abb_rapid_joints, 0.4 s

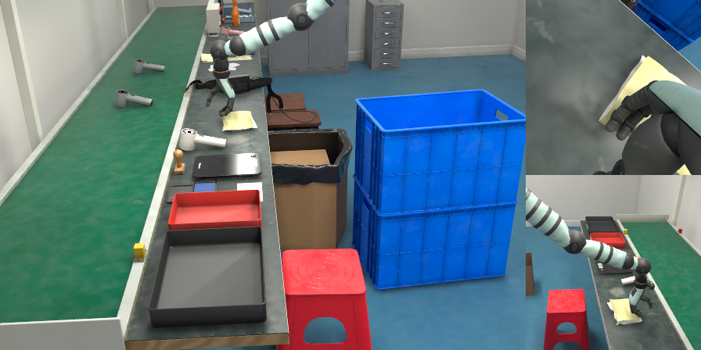R joints 1 41 35 14 -75 162, 612 -56 53, 61 -1 -80, -79 -9 -60, 46, tips 15 16 124, 23 77 125, 5 77 126, -13 77 122, -34 77 109. Torso joints 365. Base. Camera 463 2209 792, -1 -91 -42, -100 3 -4
MoveAbsJ [0.9,40.6,35.3,14.2,-75.1,161.7], vmax, fine, tool0;
g_MoveTo 45.6;
Set_thumb [14.7,16.3,124.4];
Set_index [23.2,77.0,125.5];
Set_middle [5.0,76.8,125.6];
Set_ring [-13.5,77.3,121.6];
Set_little [-34.4,77.2,109.1];
Set_torso [365.2];
Set_base [0.0,0.0,0.0];

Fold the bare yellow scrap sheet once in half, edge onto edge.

MoveAbsJ [1.4,40.9,31.4,11.1,-71.5,164.3], vmax, fine, tool0;
Set_thumb [14.9,16.1,124.2];
Set_index [22.9,77.2,125.5];
Set_middle [5.0,76.7,125.6];
Set_ring [-13.6,77.1,121.8];
Set_little [-34.3,77.2,109.1];
Set_base [0.0,-0.2,0.0];
